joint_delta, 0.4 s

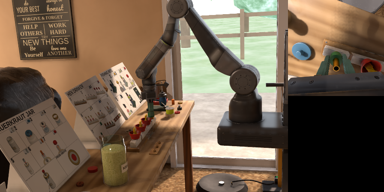R joints 4 47 91 0 42 149, 541 -101 876, 0 0 -100, -44 90 0, 32. Torso joints 492. Base. Camera -65 1664 1409, 33 -92 -23, -94 -32 -7

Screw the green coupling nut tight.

R500499500500501604490 B500500500
